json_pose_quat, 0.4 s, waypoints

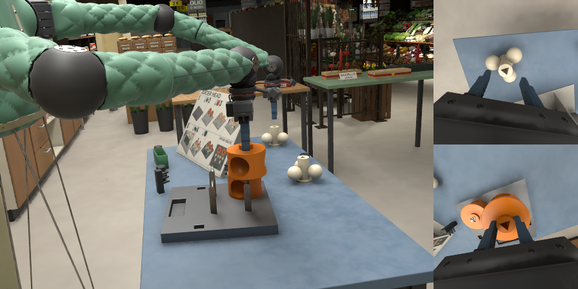R 789 -53 1042, 0 0 -100, 3 -100 0, 37. L 864 682 955, 0 0 -100, -4 -100 0, 62. Base. Camera 870 -1137 1354, -14 95 -27, 99 12 -8
{"right": {"position": [0.789, -0.053, 1.042], "rotation": [0.000, -1.000, -0.016, 0.000], "gripper": 0.037}, "left": {"position": [0.864, 0.682, 0.955], "rotation": [0.002, 1.000, -0.018, 0.001], "gripper": 0.062}, "base": [0.000, 0.000, 0.000]}

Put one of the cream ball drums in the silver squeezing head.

{"right": {"position": [0.787, -0.055, 1.007], "gripper": 0.027}, "left": {"position": [0.861, 0.683, 0.899], "rotation": [0.001, 1.000, -0.018, 0.000]}}
